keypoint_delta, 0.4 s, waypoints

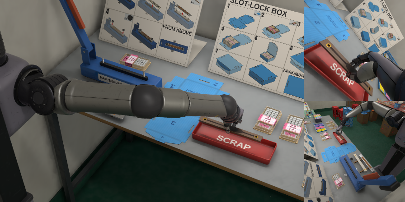R 221 1168 1171, 0 100 0, 50 0 87, 18, tips 13 25 104, 20 56 105, 5 56 105, -9 36 46. Camera 1239, -2 67 75, 100 3 0

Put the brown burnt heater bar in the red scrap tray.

R508509496507499512492500487t503523491i498489496m499489495r500500500
